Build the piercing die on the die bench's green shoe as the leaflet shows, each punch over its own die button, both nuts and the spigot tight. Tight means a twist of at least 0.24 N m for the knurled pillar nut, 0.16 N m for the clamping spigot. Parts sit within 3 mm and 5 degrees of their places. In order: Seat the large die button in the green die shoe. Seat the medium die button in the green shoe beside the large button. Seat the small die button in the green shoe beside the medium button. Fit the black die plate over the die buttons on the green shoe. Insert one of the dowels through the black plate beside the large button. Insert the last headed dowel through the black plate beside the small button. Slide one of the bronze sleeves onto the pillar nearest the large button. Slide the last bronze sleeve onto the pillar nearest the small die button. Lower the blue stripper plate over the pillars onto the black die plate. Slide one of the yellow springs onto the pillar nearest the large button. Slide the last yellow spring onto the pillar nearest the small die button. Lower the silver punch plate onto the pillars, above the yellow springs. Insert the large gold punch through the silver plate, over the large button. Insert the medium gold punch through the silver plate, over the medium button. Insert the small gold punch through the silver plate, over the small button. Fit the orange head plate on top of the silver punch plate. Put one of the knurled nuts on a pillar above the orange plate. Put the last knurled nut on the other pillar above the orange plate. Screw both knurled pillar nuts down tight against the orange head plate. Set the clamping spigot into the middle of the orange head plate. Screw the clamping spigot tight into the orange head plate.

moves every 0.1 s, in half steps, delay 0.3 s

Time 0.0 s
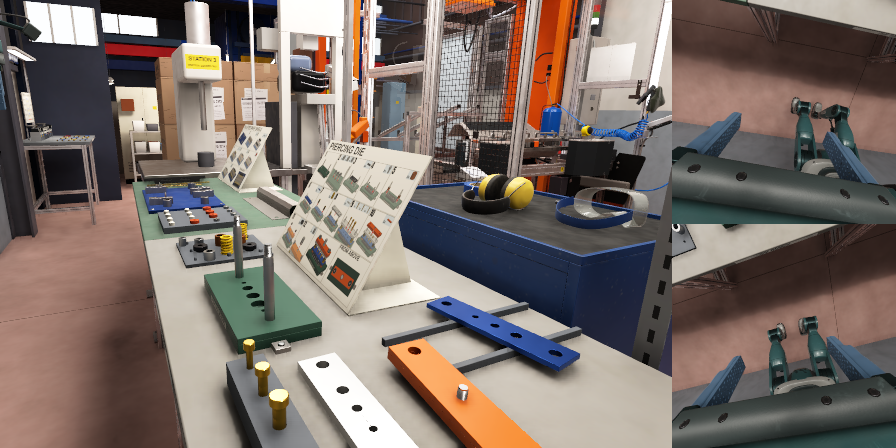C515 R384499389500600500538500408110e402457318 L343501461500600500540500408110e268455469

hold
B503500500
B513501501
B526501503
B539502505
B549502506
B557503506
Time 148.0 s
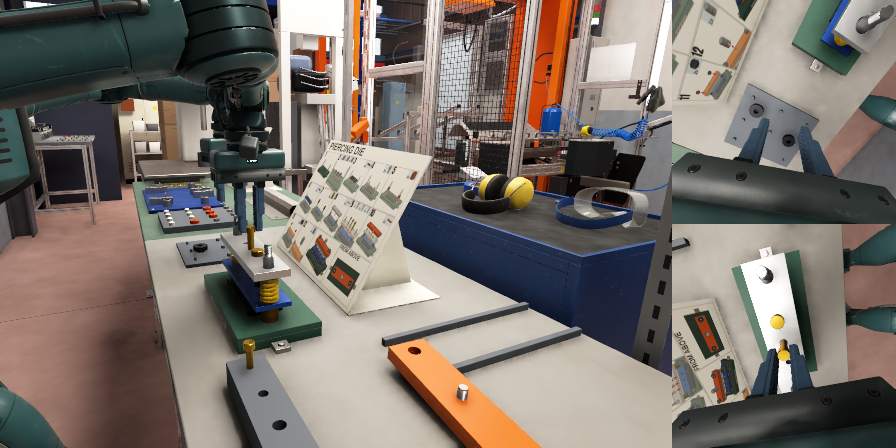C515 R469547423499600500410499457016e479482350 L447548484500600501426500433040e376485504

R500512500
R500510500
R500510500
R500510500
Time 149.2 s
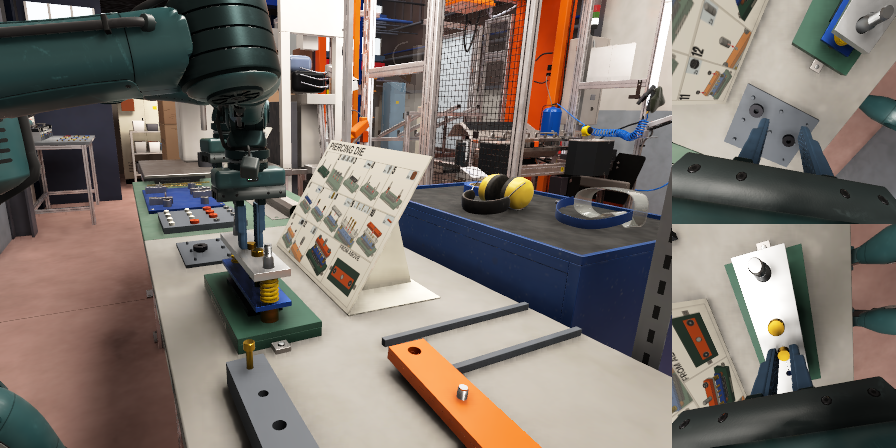C515 R469554423499600500410499457016e479486351 L447548484500600501426500433040e376485504

hold
hold
hold
R500496500
R499482498
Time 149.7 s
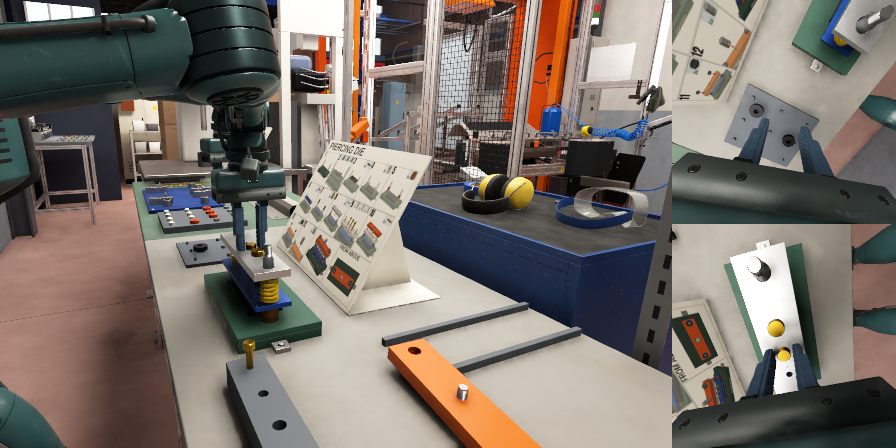C515 R469555423499600500410499457028e479486351 L447548484500600501426500433040e376485504

R499466494
R495462477
R490466454
R485480422
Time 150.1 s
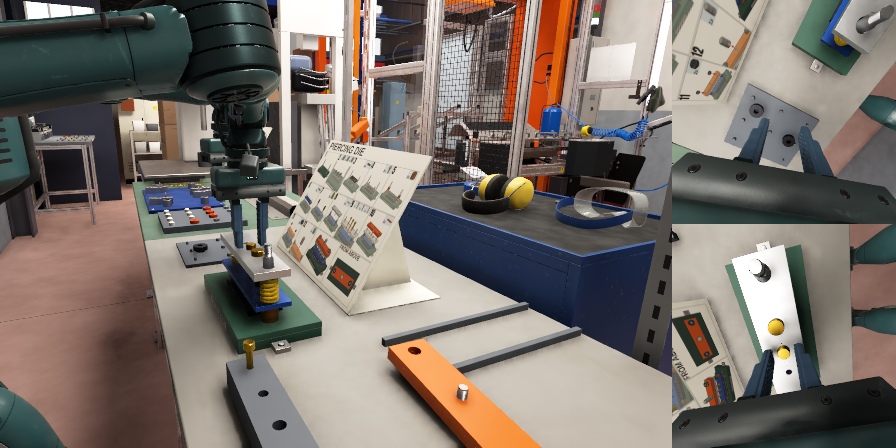C515 R468552423499600500410499457028e479485351 L447548484500600501426500433040e376485504

R482490398e509482408
R488498385e505488394
R497500382e498494386
R514500386
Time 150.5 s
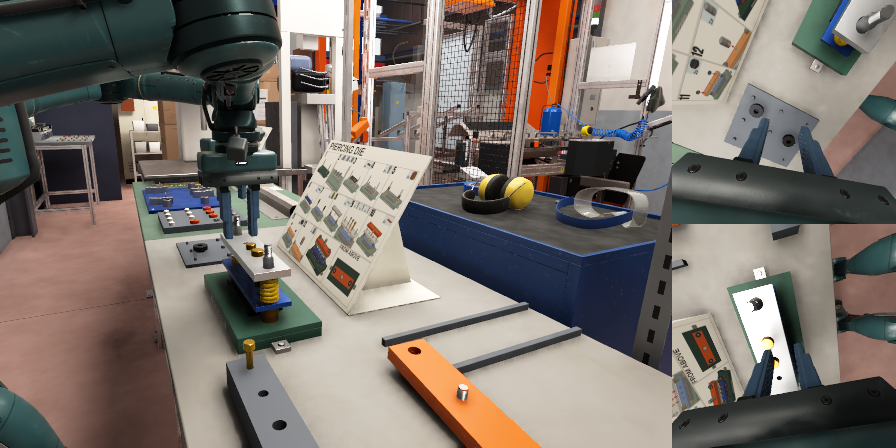C515 R466547411500600500410500457028e481481341 L447548484500600500426500433040e376485504

R531500391
R547506393
R552514402
R546540422
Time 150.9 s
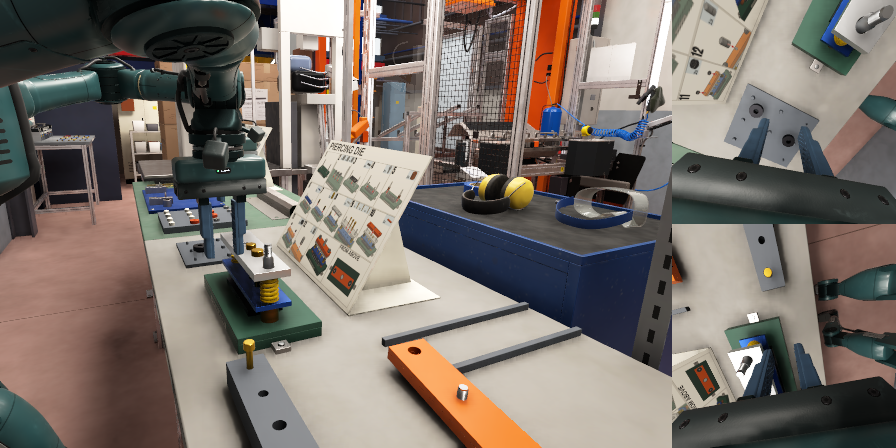C515 R467546387500600501410500457028e481480318 L447548484500600500426500433040e376485504

R534564444
R518564472
R507548489e501512497
R502524499
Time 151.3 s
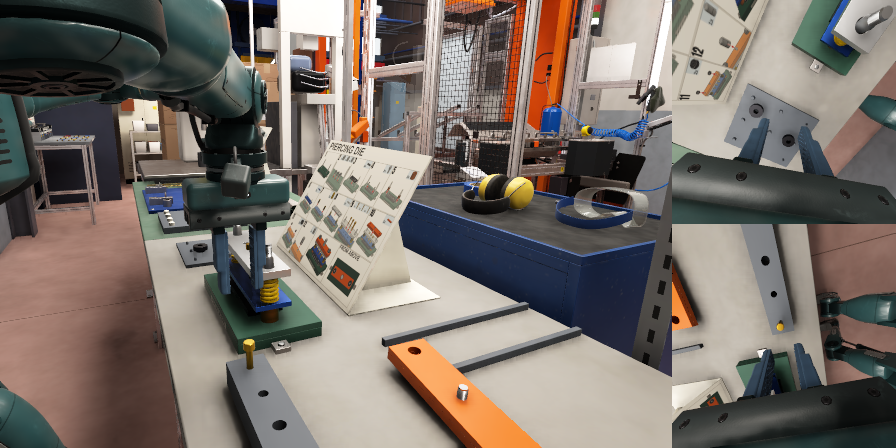C515 R476552369499600500410500457028e475486296 L447548484500600501426500433040e376485504

R500508500
hold
hold
R501514502
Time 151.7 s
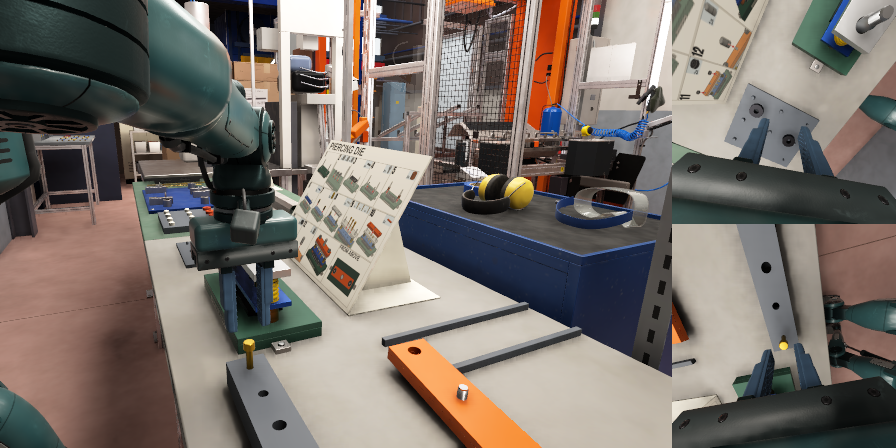C515 R478560367500600500410500457028e475490294 L447548484500600501426500433040e376485504

R501526502
R500534500
R500532500
R500520500
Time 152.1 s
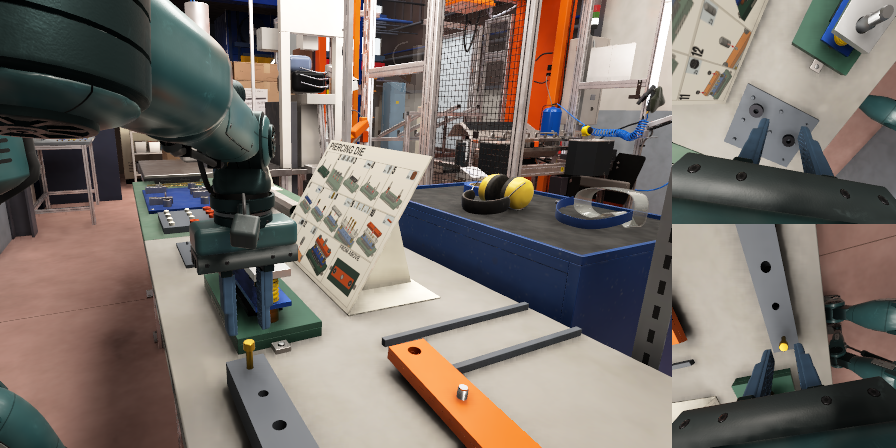C515 R478562367500600500410500457028e475490294 L447548484500600501426500433040e376485504

hold
hold
R500498500500500500472
hold
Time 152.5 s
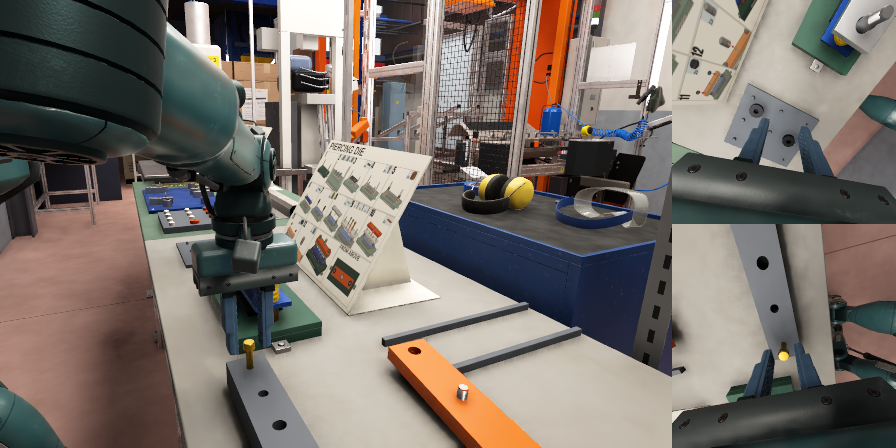C515 R478567367500600500410500457028e476493295 L447548484500600501426500433040e376485504

R501500502
hold
R500498500
R500484500
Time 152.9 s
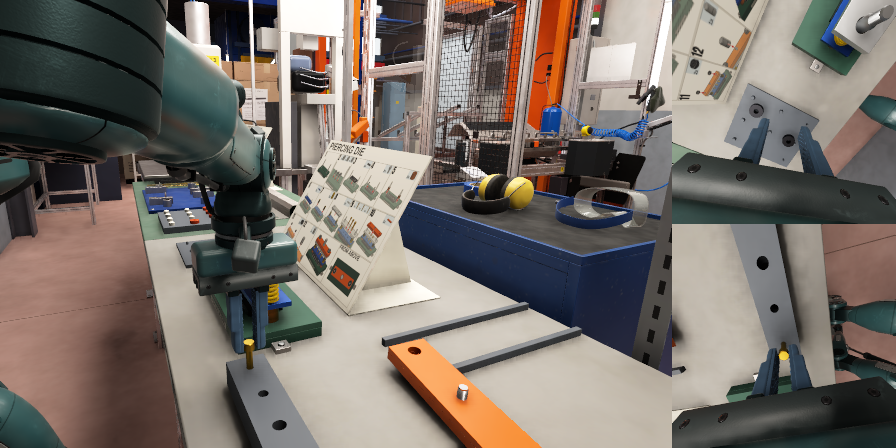C515 R478567367500600500410500457014e476493295 L447548484500600501426500433040e376485504

R500466500
R498438501
R497420507
R484424527e504464521
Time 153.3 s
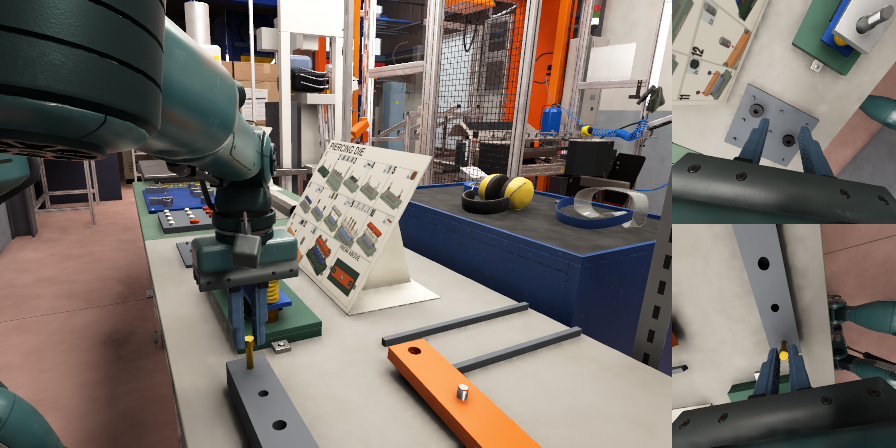C515 R478565367500600500410500457013e476492295 L447548484500600501426500433040e376485504

R468444551e515464547
R455458572e523464575
R452464586e524466591
R453464595
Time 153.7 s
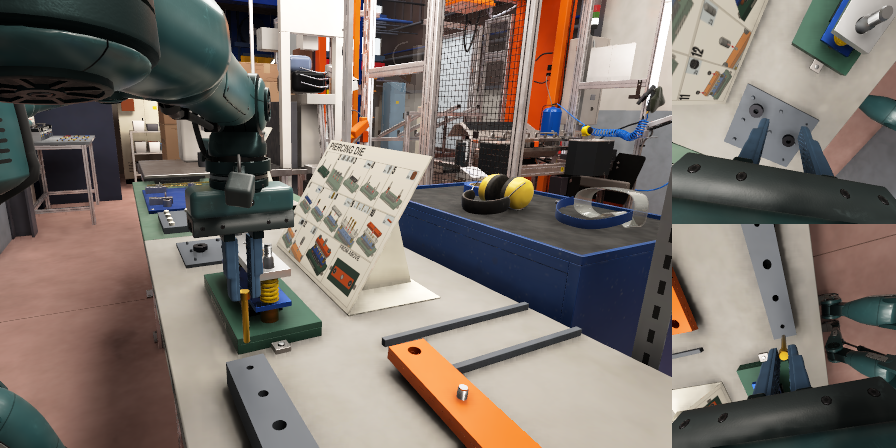C515 R476551370500600500410500457013e475487295 L447548484500600501426500433040e376485504

R457466597
R467466598
R478466601
R490466605e490478602
